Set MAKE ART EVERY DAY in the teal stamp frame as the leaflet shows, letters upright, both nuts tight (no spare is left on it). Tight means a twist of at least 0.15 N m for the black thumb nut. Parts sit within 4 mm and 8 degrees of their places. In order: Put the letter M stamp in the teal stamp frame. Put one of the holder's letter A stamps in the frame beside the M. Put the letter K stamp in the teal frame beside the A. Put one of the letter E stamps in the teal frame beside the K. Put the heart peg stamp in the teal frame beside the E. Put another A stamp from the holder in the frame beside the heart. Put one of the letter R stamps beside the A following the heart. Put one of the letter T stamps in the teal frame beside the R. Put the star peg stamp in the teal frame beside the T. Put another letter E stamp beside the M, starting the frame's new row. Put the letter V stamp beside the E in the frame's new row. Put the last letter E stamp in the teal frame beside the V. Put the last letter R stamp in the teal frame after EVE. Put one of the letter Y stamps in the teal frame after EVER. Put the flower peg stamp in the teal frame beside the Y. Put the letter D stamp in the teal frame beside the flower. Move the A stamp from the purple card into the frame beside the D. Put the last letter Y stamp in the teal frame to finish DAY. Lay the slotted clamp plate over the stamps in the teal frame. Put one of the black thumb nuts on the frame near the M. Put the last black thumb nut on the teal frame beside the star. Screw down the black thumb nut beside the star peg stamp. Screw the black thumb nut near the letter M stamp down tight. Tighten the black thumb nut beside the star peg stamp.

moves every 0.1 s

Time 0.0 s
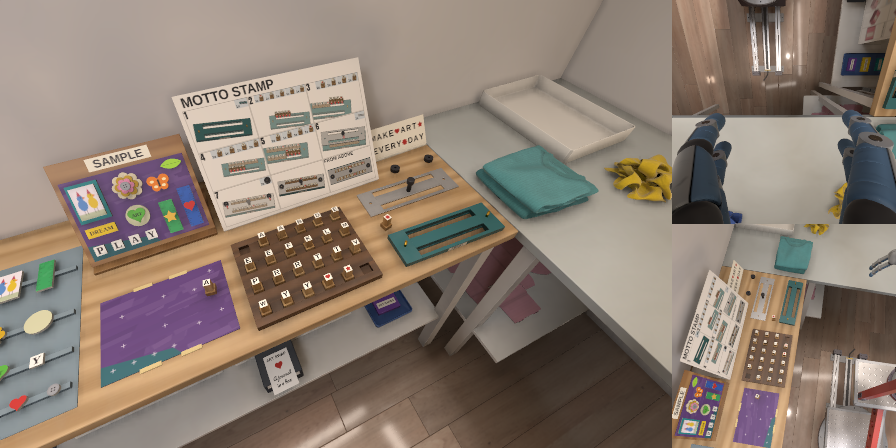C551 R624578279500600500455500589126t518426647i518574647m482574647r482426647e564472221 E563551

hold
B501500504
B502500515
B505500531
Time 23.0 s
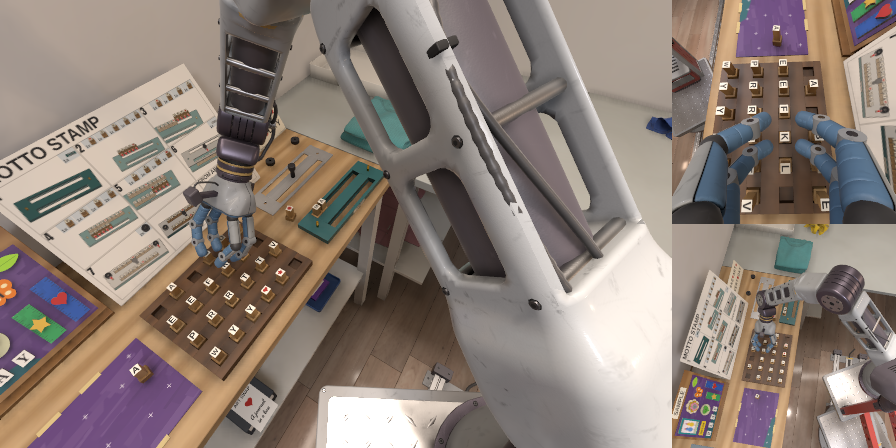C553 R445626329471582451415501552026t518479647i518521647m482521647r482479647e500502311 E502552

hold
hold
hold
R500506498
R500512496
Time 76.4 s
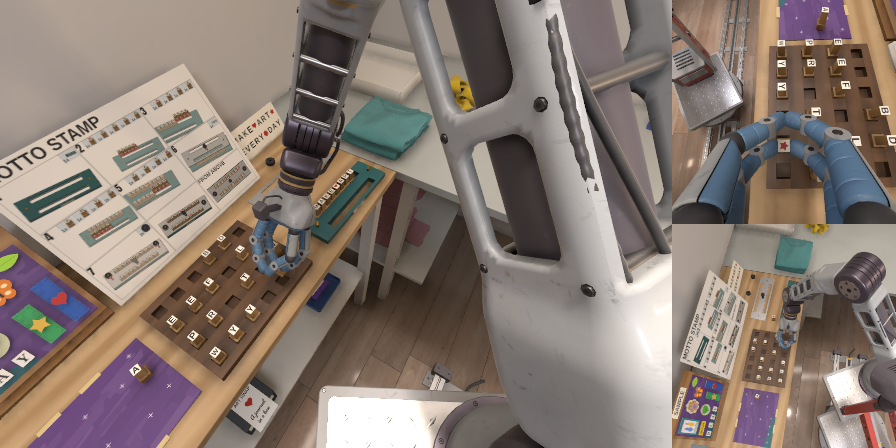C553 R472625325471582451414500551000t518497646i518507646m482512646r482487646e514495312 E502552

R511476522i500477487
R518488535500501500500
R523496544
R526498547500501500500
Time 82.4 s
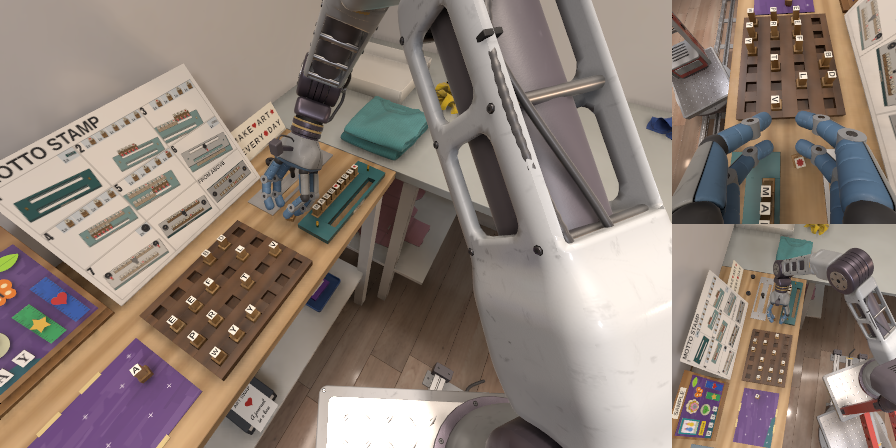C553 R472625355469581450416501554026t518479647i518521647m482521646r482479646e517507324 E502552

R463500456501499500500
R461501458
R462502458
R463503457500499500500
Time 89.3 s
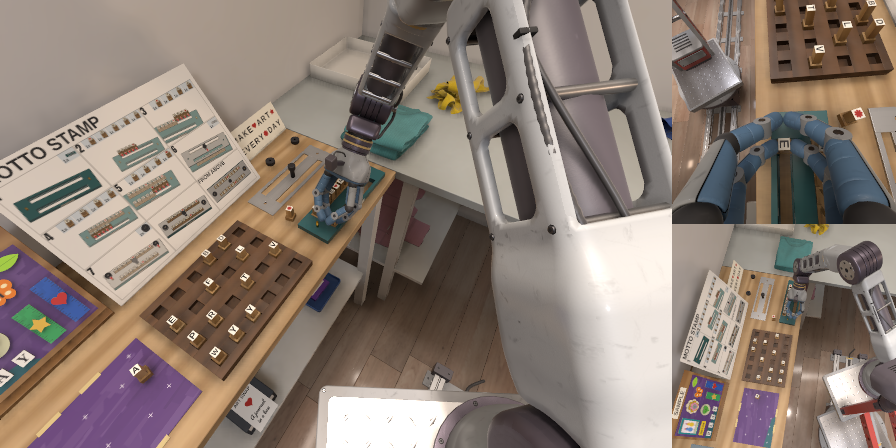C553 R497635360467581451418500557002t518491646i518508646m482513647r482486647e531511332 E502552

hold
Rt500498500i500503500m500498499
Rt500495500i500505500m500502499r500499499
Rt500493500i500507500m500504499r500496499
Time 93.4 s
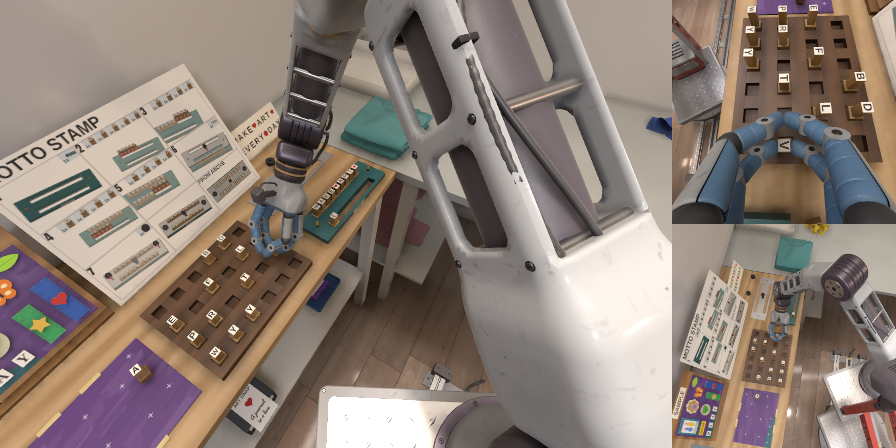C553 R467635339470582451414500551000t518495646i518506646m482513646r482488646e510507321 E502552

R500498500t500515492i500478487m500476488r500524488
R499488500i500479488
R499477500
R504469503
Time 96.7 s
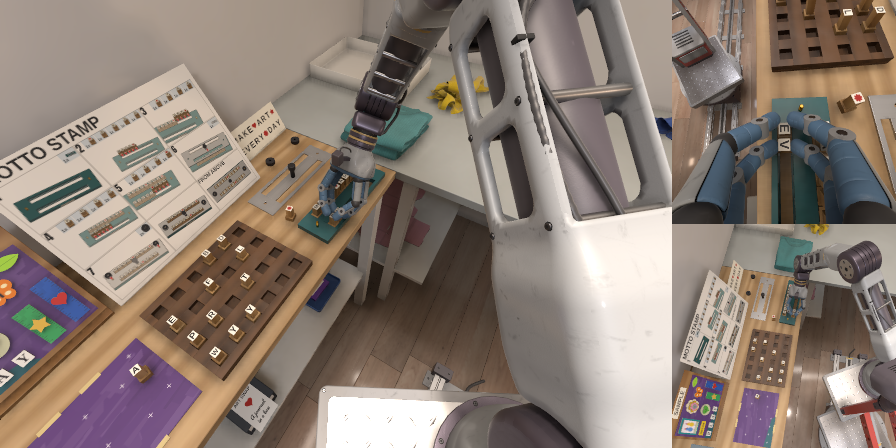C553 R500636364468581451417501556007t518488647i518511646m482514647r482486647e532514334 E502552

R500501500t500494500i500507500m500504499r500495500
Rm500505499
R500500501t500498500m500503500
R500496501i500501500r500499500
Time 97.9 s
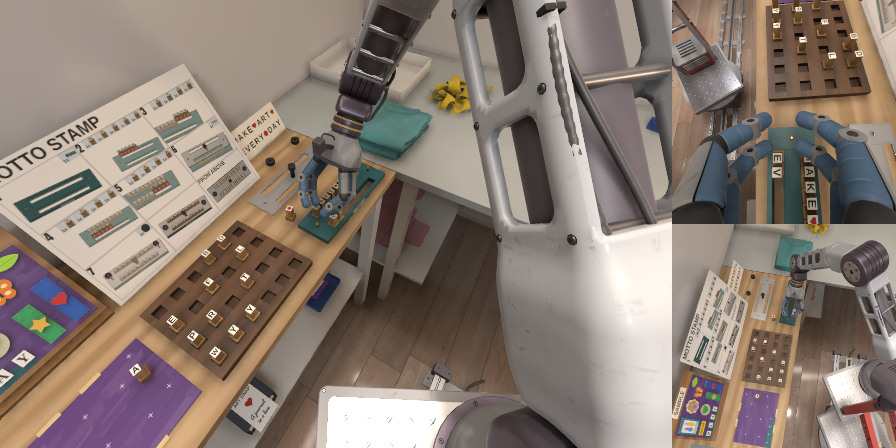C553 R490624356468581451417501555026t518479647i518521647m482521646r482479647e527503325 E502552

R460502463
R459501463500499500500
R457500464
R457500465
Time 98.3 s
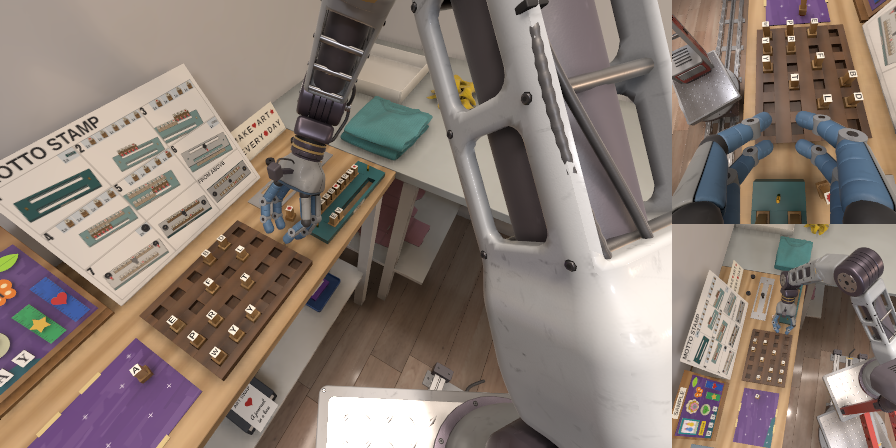C553 R473624340469582451416501554026t518479647i518521647m482521646r482479647e517499317 E502552

R459500465500499501500
R459500465
R459500464
R460501463500499500500
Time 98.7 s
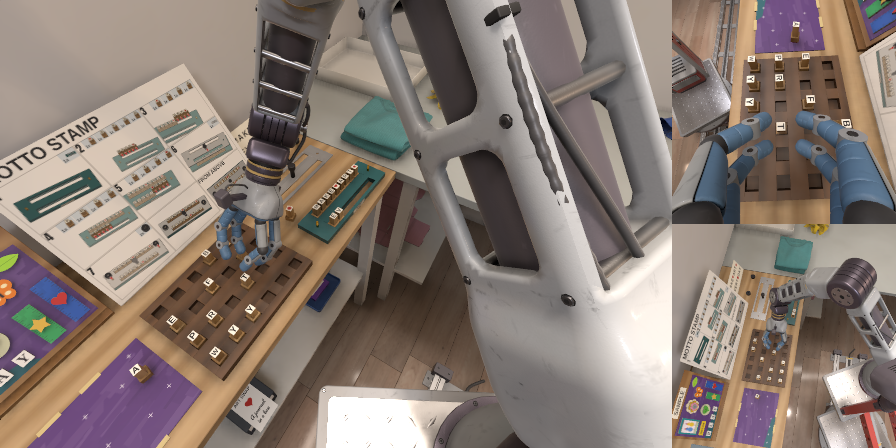C553 R456624325469582451416501554026t518479647i518521647m482521646r482479647e506497309 E502552

R462502462
R461503464
R460503466500499501500
R461503468
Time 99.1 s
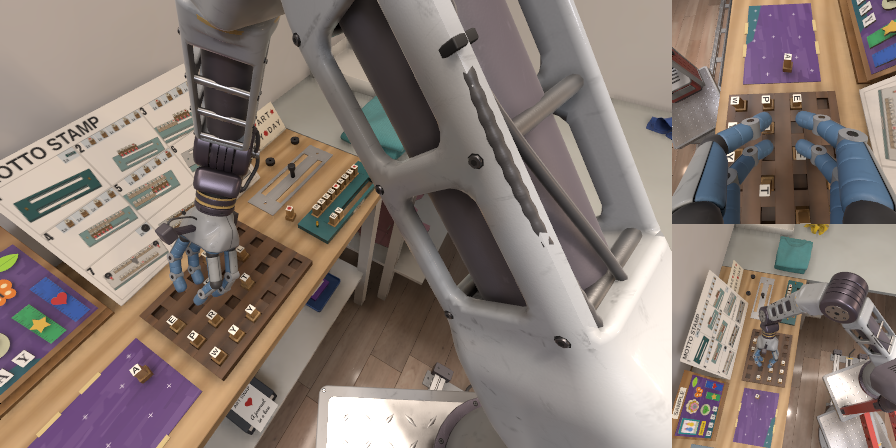C553 R439626310470582451415501552026t518479647i518521647m482521646r482479647e496497301 E502552

R465501470
R474500477501500500500
R483500484
R492500492
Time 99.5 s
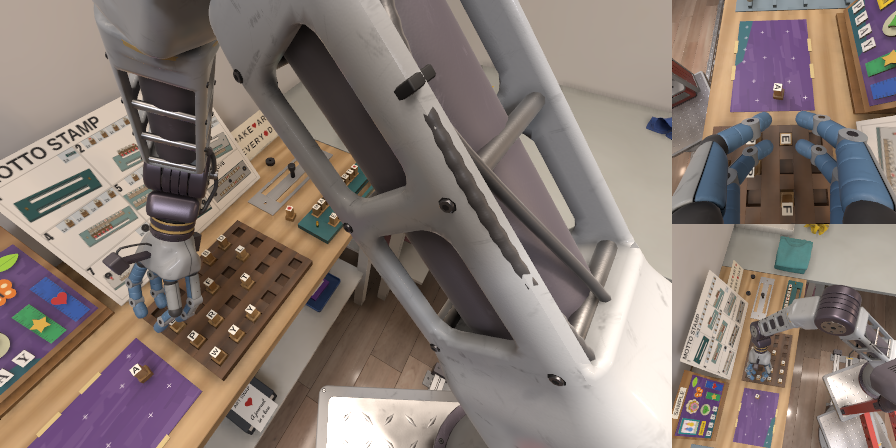C553 R428626300471582451414500552026t518479647i518521647m482521646r482479647e489498295 E502552

hold
hold
hold
R500500500
R500503500
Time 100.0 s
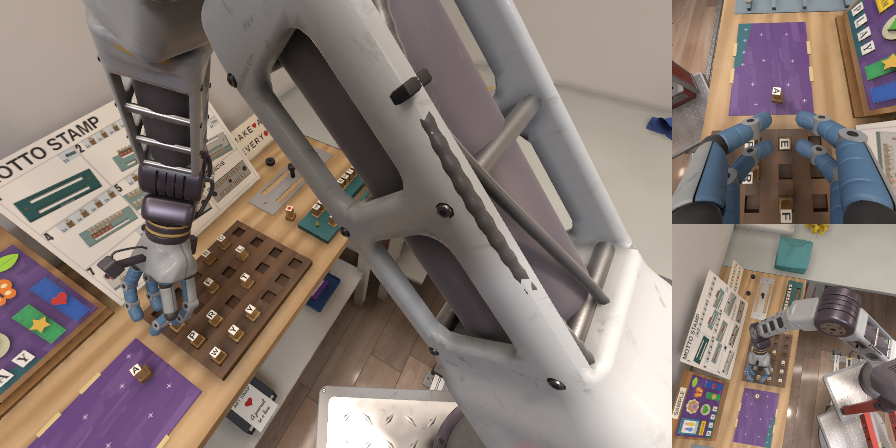C553 R427626299470582451414500552026t518479647i518521647m482521646r482479647e489498295 E502552

R500509499
R500513500
R500515500
R500514500t500503500i500497500m500497500r500504499
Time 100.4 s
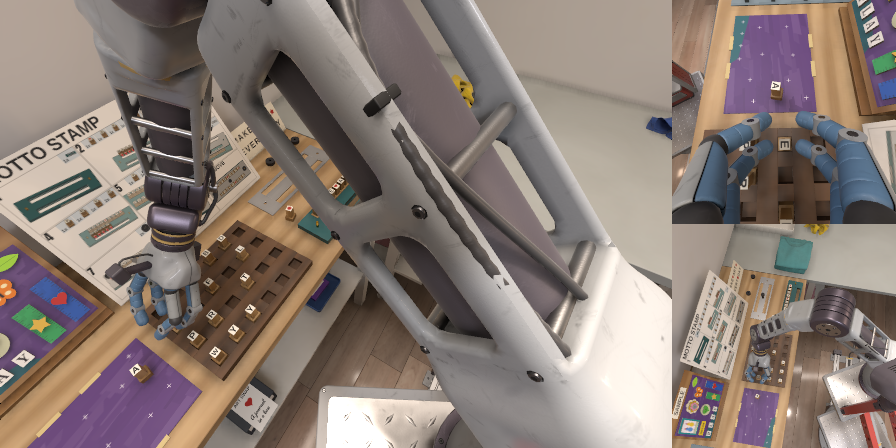C553 R427632299471582451414500552026t518479647i518521647m482521646r482479647e487501296 E502552

R500512500t500505500i500495500m500496500r500506499
R501508500t500505500r500505500
R500504500t500505500i500495500m500496500r500504500
Rt500505500i500495500m500496500r500504500
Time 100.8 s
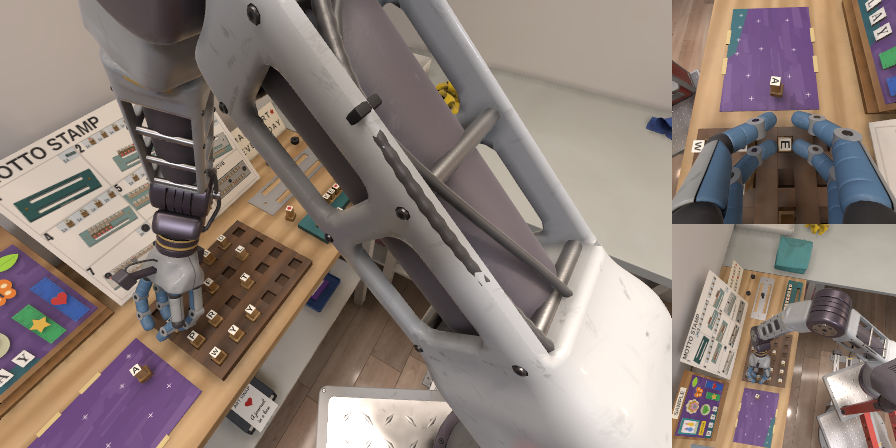C553 R427634299471582451414500552014t518486647i518516647m482517646r482484646e485503298 E502552

R500500500t500505500i500495500m500496500r500505500
Rt500505500i500495500m500496500r500505500
Rt500505500i500495500m500496500r500505500
Rt500505500i500495500m500501500r500499500
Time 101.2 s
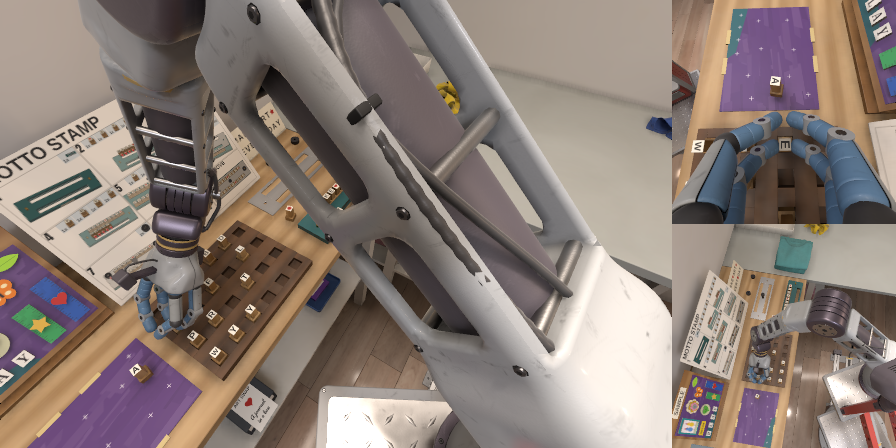C553 R427634299470582451414500552002t518492647i518510647m482515647r482487647e485503298 E502552

Rt500505500i500495500m500501500
Ri500495500
Rt500503498i500494497m500492497r500509497
Rt500510495i500485492m500482493r500519493
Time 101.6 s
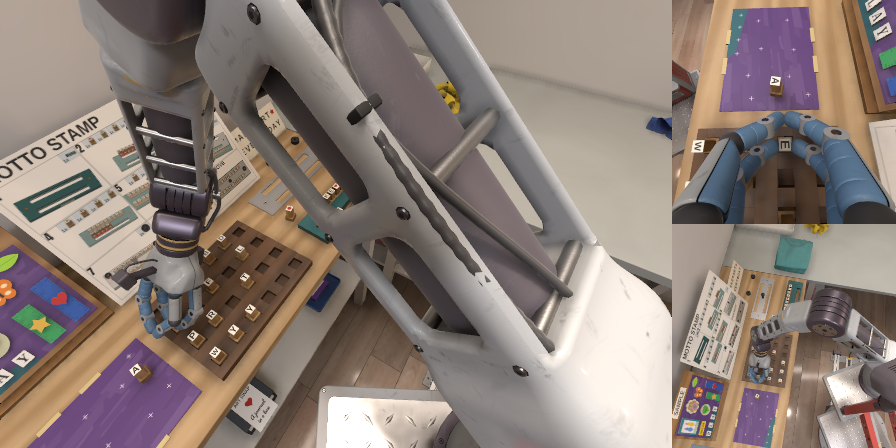C553 R427634299471582451414500552000t518494647i518507647m482514646r482488646e485503297 E502552

R500495500t500516491i500477487m500474488r500526488
R500485499t500516491i500477487m500473488r500526487
R502474501r500526487
R508467505
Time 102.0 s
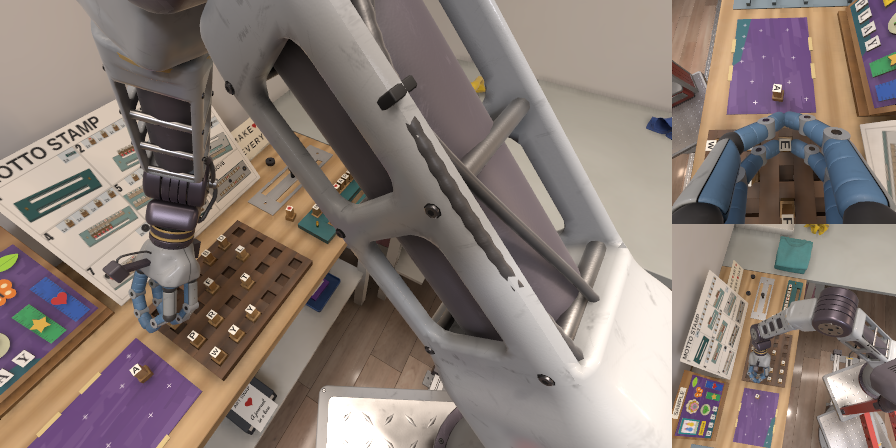C553 R428627299470582451414500552000t518496646i518506646m482513647r482489647e488499296 E502552

R517470514m500474487
R528482525
R536494534499501500500
R540500538
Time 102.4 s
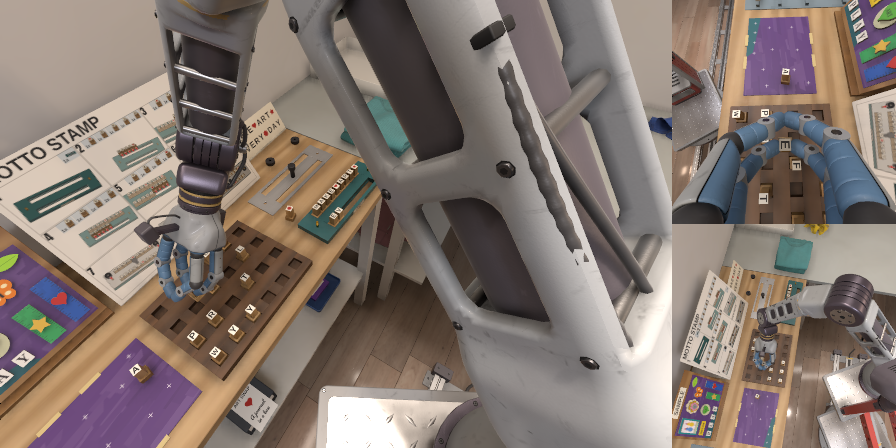C553 R440620310470582451415500553000t518496646i518506646m482513647r482489647e497494298 E502552

R542502539
R542502539
R542502539500501499500
R541501539
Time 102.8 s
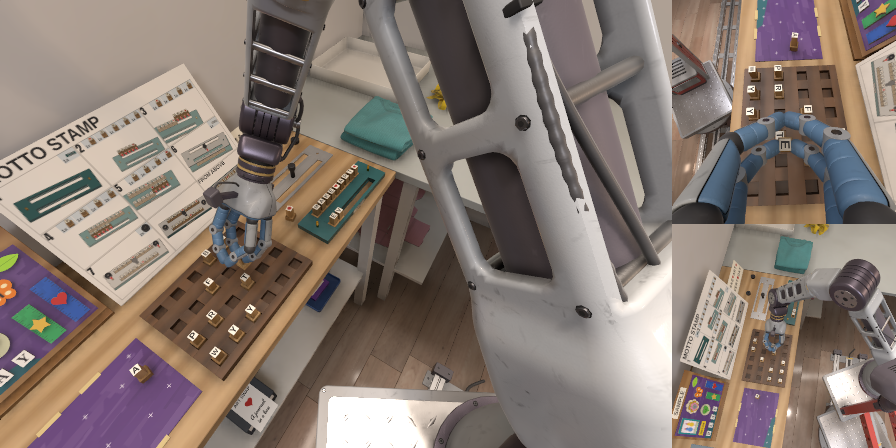C553 R458621327469582451416500553000t518496646i518506646m482513647r482489647e507495307 E502552

R541499539
R542499537
R544500536501501500500
R545500537
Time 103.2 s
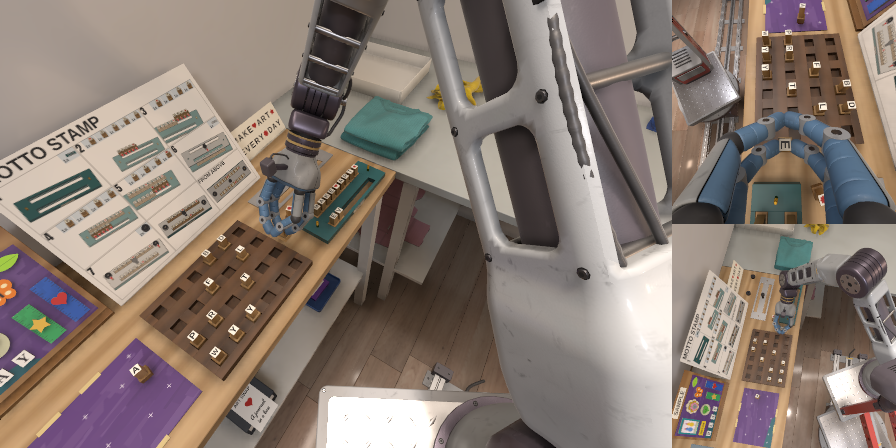C553 R476621343469582452416500554000t518496646i518506646m482513647r482489647e518497316 E502552

R545499538500501500500
R544499539
R543499539
R542499538
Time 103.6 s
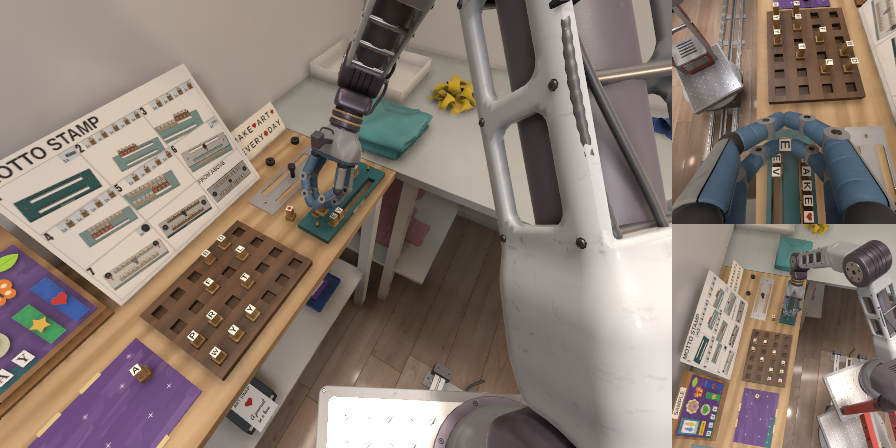C553 R494620359468582452416500555000t518496646i518506646m482513647r482489647e529501323 E502552

R537505532500501499500
R528516524
R517523515
R506523507
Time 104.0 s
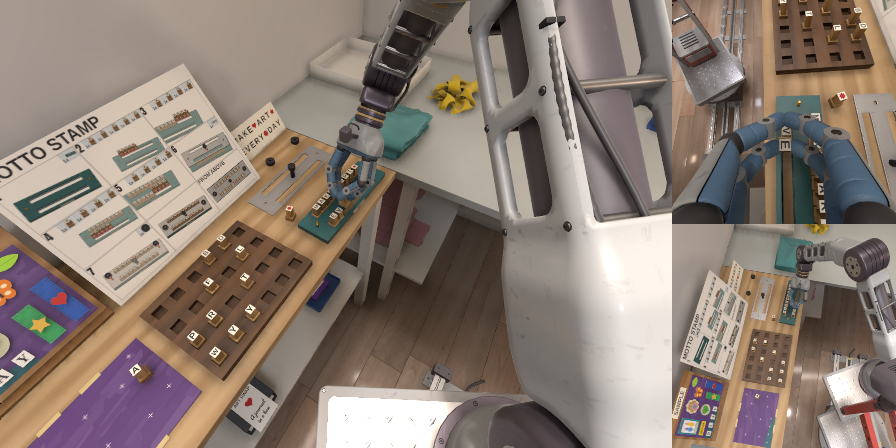C553 R504627368468582452417501556000t518496646i518506646m482513647r482489647e535509331 E502552

R500517501
hold
R500501500
hold
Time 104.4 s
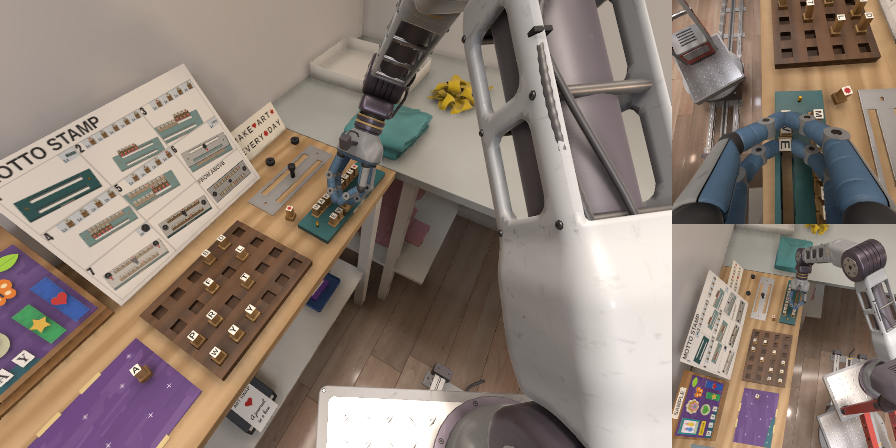C553 R504630368468582452417501556000t518496646i518506646m482513647r482489647e535511333 E502552

R500500500
hold
R499501500
R498503501
R498506502
R499507501
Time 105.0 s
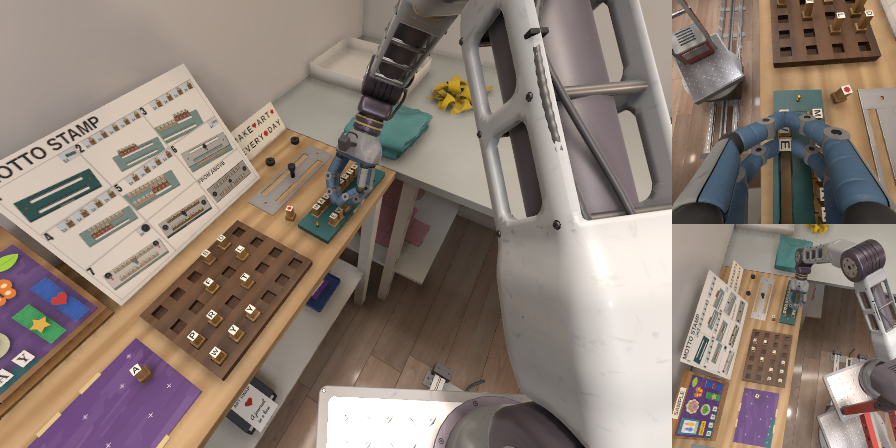C553 R504631369468582452417501556000t518496646i518506646m482513647r482489647e534512333 E502552

R499507500
R499506499500501500500
R499506500t500513493i500480489m500476489r500524488
R499507500t500505497i500489495m500485495r500515494
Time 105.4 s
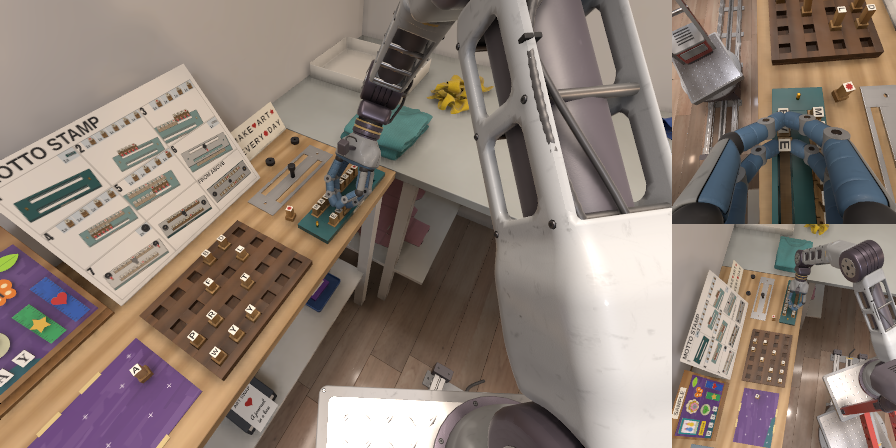C553 R503633369468582452417501556000t518496646i518506646m482513646r482489647e534514334 E502552

R499507499t500496500i500501499m500495499r500504499
R499504499t500493501i500505501m500498500r500499500
hold
Ri500504501r500501499
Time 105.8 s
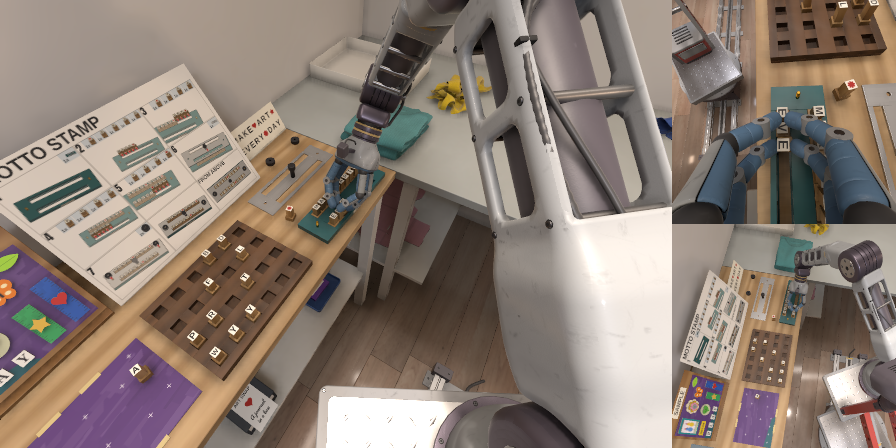C553 R503635368468582452417501556004t518490646i518509646m482513647r482486647e534515335 E502552

Rm500497499r500503499
hold
R501497500t500504500i500496500m500498499r500502499
R502492500t500505500i500495500
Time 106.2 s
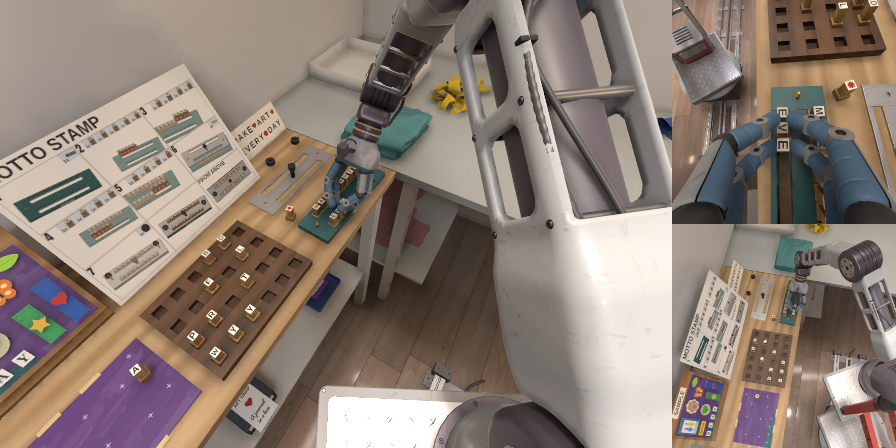C553 R503634368468582452417501556003t518490647i518510647m482513647r482486647e534514334 E502552

R502488500t500505500i500495500
R501487501t500501499i500498499m500497499r500503499
R500491501t500504497i500493496m500491496r500510496
R500496500t500510495i500485492m500482493r500518493
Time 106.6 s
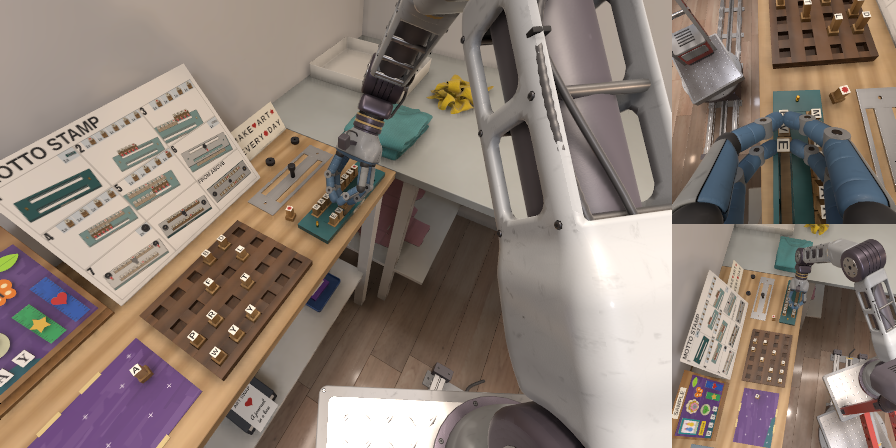C553 R503630369468582452417500556000t518493646i518506646m482513647r482487647e535512333 E502552

Rt500515492i500478487m500475487r500525487
Rt500515492m500475487r500525487
hold
R499504500499500499500
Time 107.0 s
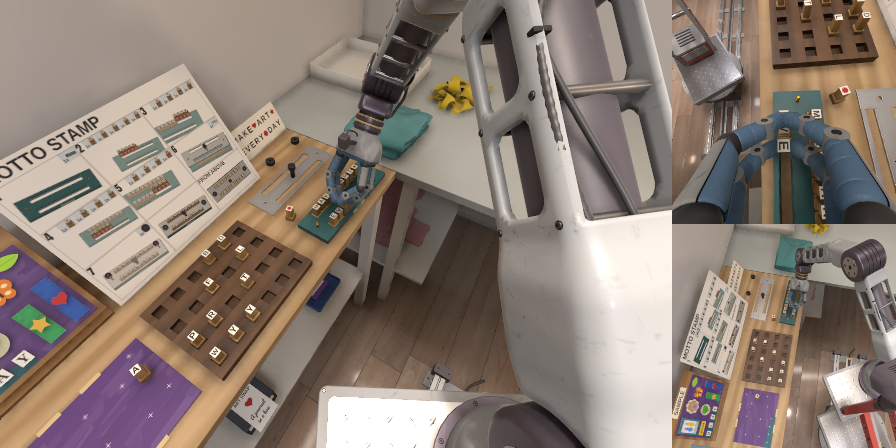C553 R503630369468582452417501556000t518495645i518505645m482512646r482488646e535511333 E502552

R498510500499499498500
R498514500499499498500
R499511500
R500508501500500499500
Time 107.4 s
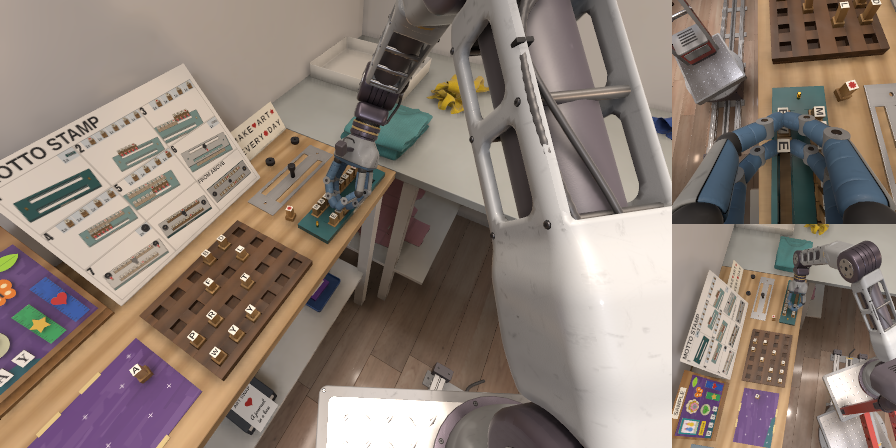C553 R503634368470582451417503556000t518495645i518505645m482512646r482488646e533515335 E502552

R499507500
R499508500t500512494i500481490m500477489r500522489
R499507499t500505497i500491495m500486494r500515494
R500504500t500497500i500502500m500496499r500505499
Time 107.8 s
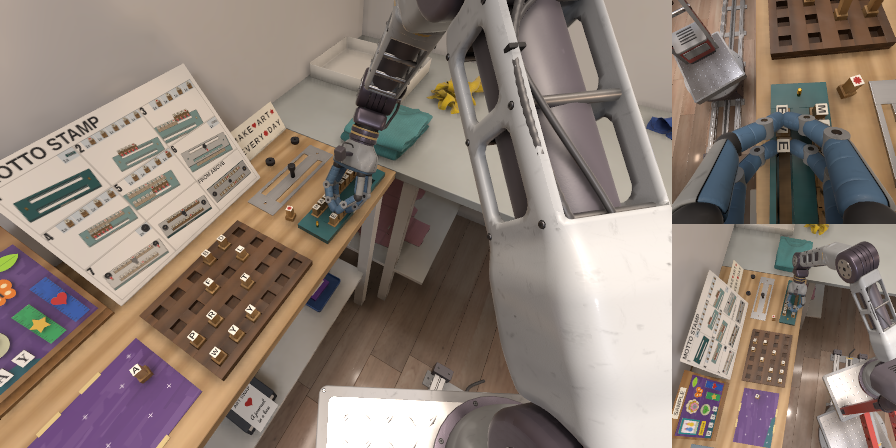C553 R503637368471582451417504556000t518494645i518505645m482512646r482487646e533517336 E502552

R500501500t500494501i500506501m500500501r500501500
Rm500499500
Rt500497501
Ri500502501r500504500
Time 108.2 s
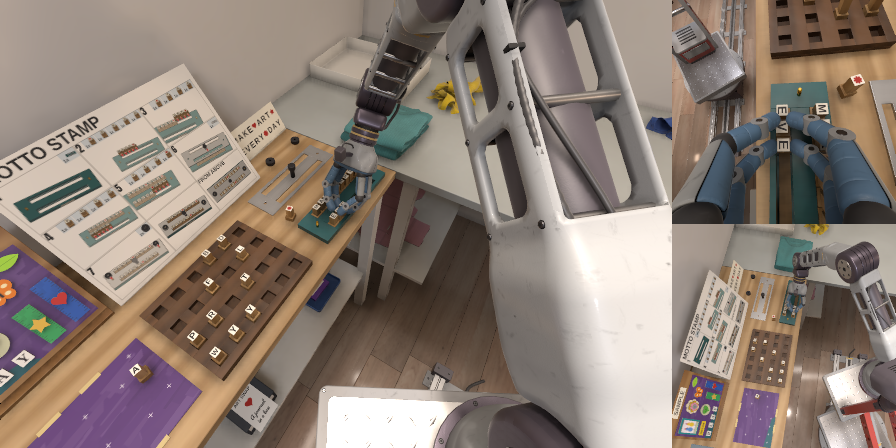C553 R503637368471582451417504556006t518489646i518511646m482513647r482486647e533517336 E502552

Rt500496500i500505500m500502499r500500499
R500501500t500493500i500507500m500505499r500497499
Rm500506499r500496498
Rm500506500r500496499
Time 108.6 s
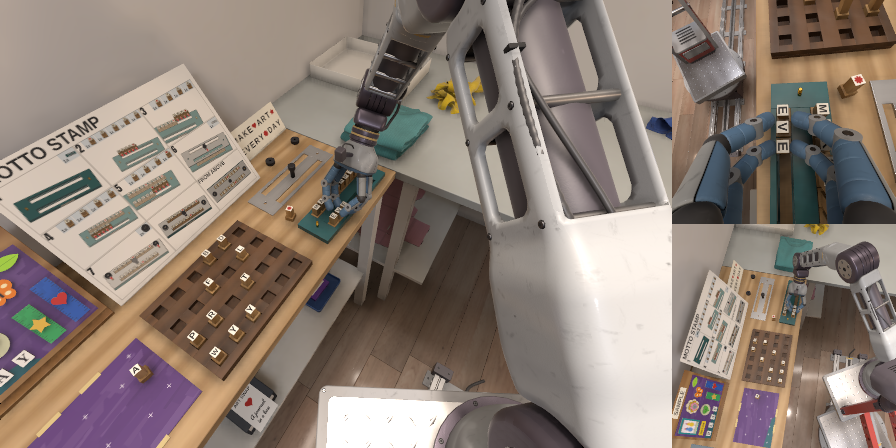C553 R503637368471582451417504556018t518482646i518517646m482514645r482483646e533517336 E502552

R499499500m500507500r500498500
R499496500m500508501
R498487500t500497501i500504501m500512502r500497501
R499475500t500497500i500503500m500512502
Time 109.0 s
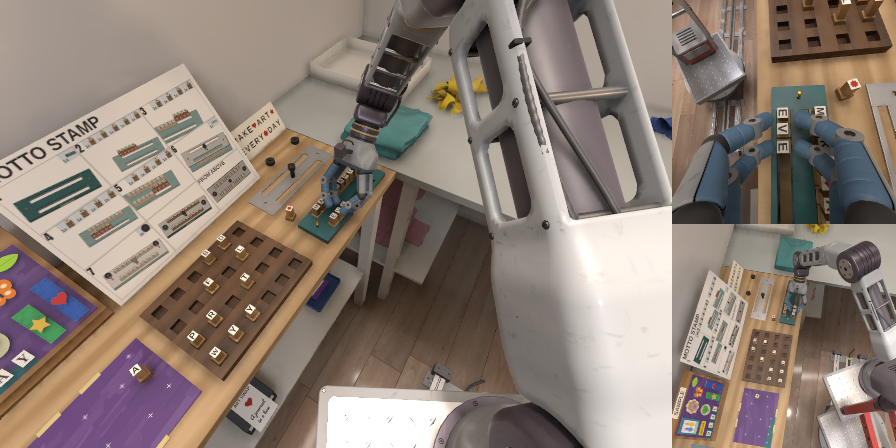C553 R503634368471582451417504556023t518480647i518519647m482522646r482481646e533515335 E502552

R497470496
R492474489i500501500m500499500
R483483480m500496500
R474492472500499501500m500495500
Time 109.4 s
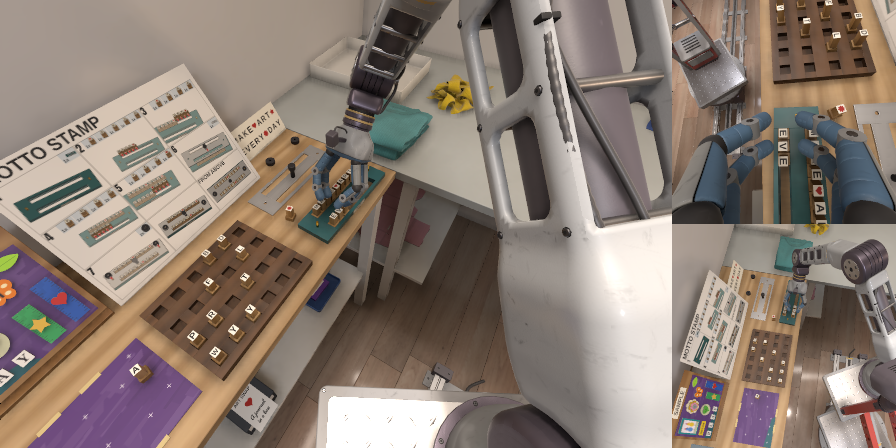C553 R498624362471582451417503556026t518479646i518521647m482523647r482479647e531507329 E502552

R467497466
R462499461500499501500
R460500458
R461501455500499501500
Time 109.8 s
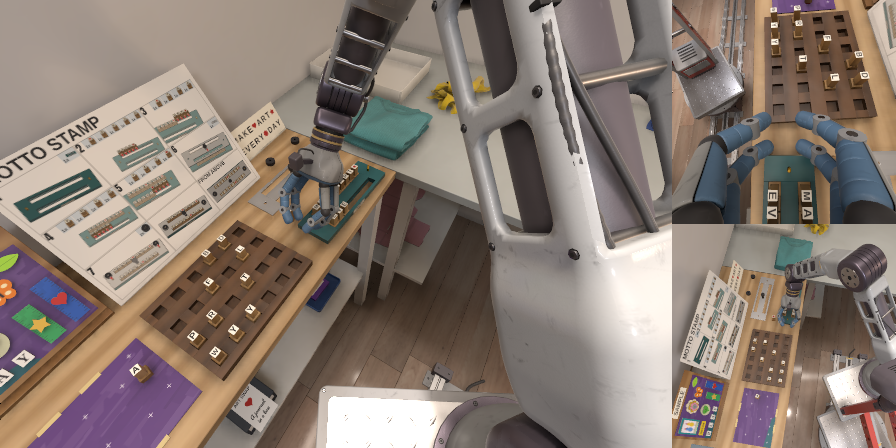C553 R482624346471582451416502554026t518479646i518521647m482521647r482479647e523501321 E502552

R463501456
R464500458500499501500
R463501460
R463502459500499501500
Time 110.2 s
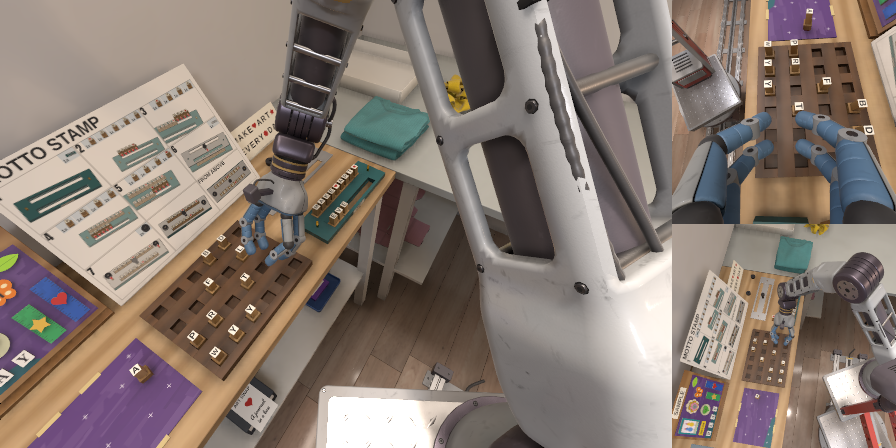C553 R466625328471582451415502553026t518479646i518521647m482521647r482479647e513496312 E502552

R463502458
R463500457500499501500
R464500459
R465502462500499501500
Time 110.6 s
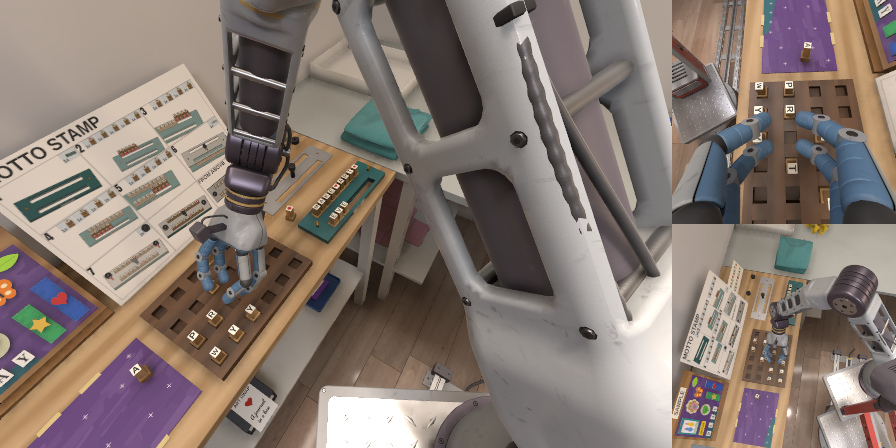C553 R451625310471582451415501552026t518479646i518521647m482521647r482479647e503494303 E502552

R471502469
R480502478
R490500487
R496500495
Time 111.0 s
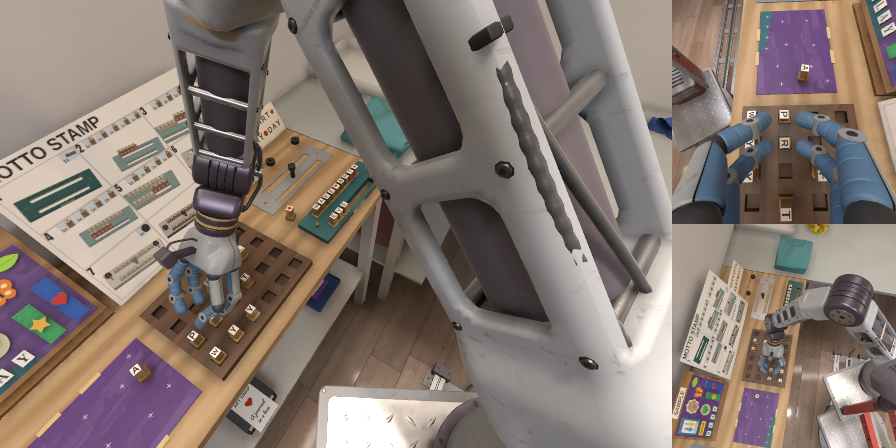C553 R444626302471582450414501552026t518479646i518521647m482521647r482479647e497494298 E502552

R499500499
hold
hold
R500505500
R500511500
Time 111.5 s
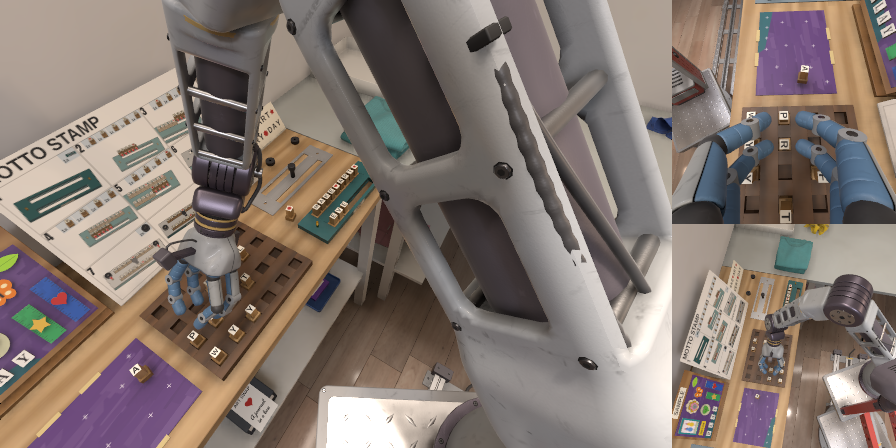C553 R444626302470582450414500552026t518479646i518521647m482521647r482479647e497494298 E502552

R500515500
R500515499t500501500i500498500m500498500r500502500
R500514500t500504500i500495500m500495500r500505500
R500512500m500495500
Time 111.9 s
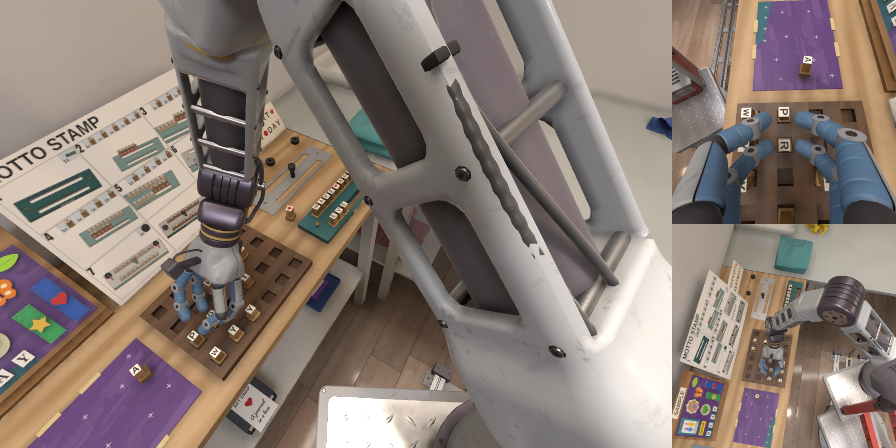C553 R444633302471582450414500552023t518480646i518519647m482520647r482481647e494498301 E502552

R500507501501500500500t500504500i500495500m500495500r500505500
Rt500504500i500495500m500495500r500505500
Rt500504500i500495500m500495500r500505500
Rt500504500i500495500m500495500r500505500
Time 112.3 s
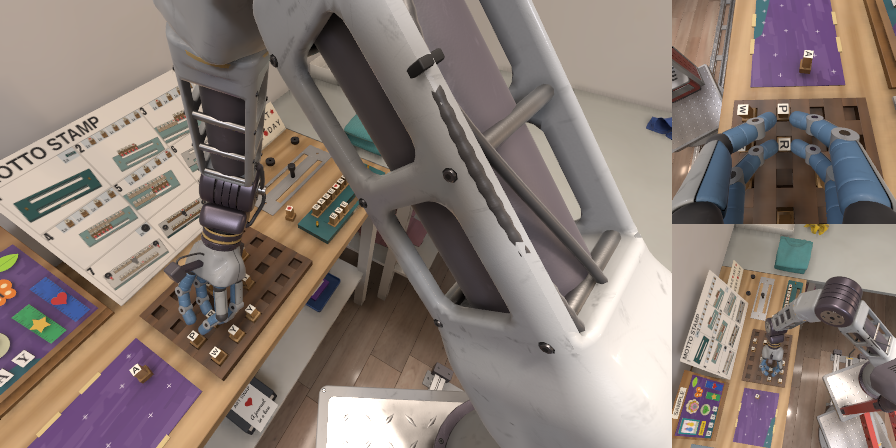C553 R444634302471582451414500552012t518485646i518513647m482514647r482486647e493499302 E502552

Rt500504500i500495500m500499500r500501500
Rt500504500i500495500
Rt500504500i500495500m500500499
Rt500504500i500495500r500501499
